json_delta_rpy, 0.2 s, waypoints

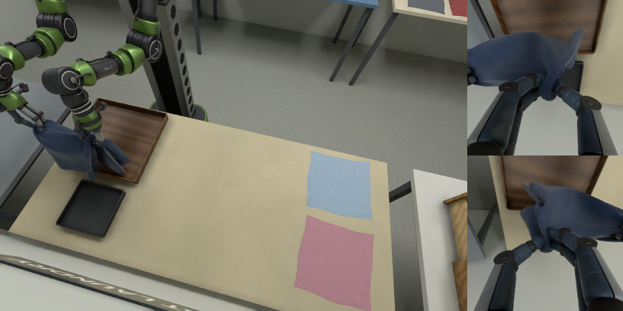R 643 -101 273, 16 35 -92, -24 92 30, 2, tips 0 -8 144, 12 10 146, -12 12 147. L 643 105 275, 16 -34 -93, 23 93 -30, 0, tips 0 13 143, 12 -2 144, -12 -1 146. Base. Camera 957 682 1016, -46 -9 -88, -25 97 3

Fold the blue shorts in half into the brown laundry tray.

{"right": {"position": {"x": -11.0, "y": -0.7, "z": -26.7}, "rotation": {"roll": -0.1, "pitch": -1.8, "yaw": -0.2}, "grip": 0.00, "thumb": {"thumb_x": 0.0, "thumb_y": 24.7, "thumb_z": -14.5}, "index": {"index_x": 0.0, "index_y": -20.4, "index_z": -9.5}, "middle": {"middle_x": 0.0, "middle_y": -22.6, "middle_z": -10.5}}, "left": {"position": {"x": -11.3, "y": 0.4, "z": -26.7}, "rotation": {"roll": -0.2, "pitch": -2.0, "yaw": 0.0}, "thumb": {"thumb_x": 0.0, "thumb_y": -22.0, "thumb_z": -11.8}, "index": {"index_x": 0.0, "index_y": 15.8, "index_z": -9.0}, "middle": {"middle_x": 0.0, "middle_y": 20.1, "middle_z": -11.5}}, "base": {"forward": 0.0, "left": 0.2, "turn_left": 0.0}}
